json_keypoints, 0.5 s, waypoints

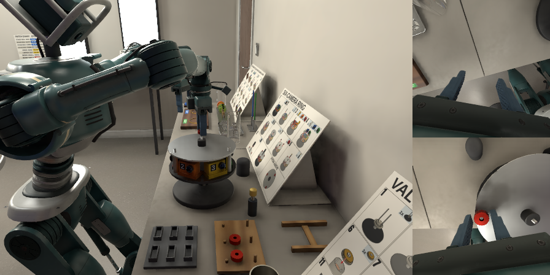R 416 100 182, 0 0 -100, 21 -98 0, 36. L 349 330 197, 0 0 -100, -51 -86 0, 62. Base. Camera 424 -774 505, 1 93 -37, 100 -2 -2
{"right": {"points": [416.5, 99.7, 302.2, 410.5, 127.0, 182.2, 422.3, 72.5, 182.1]}, "left": {"points": [349.0, 330.1, 317.3, 328.3, 294.3, 197.4, 370.0, 365.1, 197.2]}, "base": [0.0, 0.0, 0.000]}

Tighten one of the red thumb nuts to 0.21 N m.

{"right": {"points": [416.4, 99.8, 302.0, 389.2, 105.9, 182.0, 443.5, 93.1, 182.0]}, "base": [-0.2, 0.0, 0.000]}
